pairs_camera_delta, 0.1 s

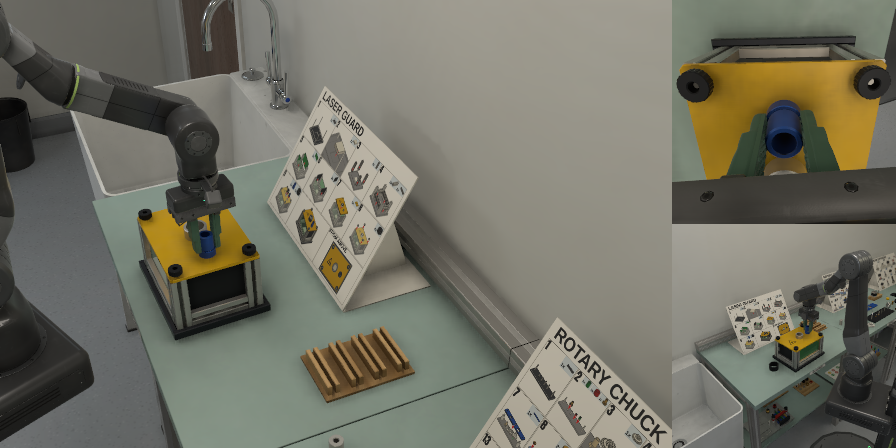R -236 34 1511, 1 82 57, -87 29 -40, 26. Base. Camera 1923, -1 -82 -57

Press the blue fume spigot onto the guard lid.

position x=+0 y=-5 z=-3 rotation rx=+0.0 ry=+0.0 rz=+0.1 grip=-25 | base forward=+0 left=+0 turn_left=+0.0
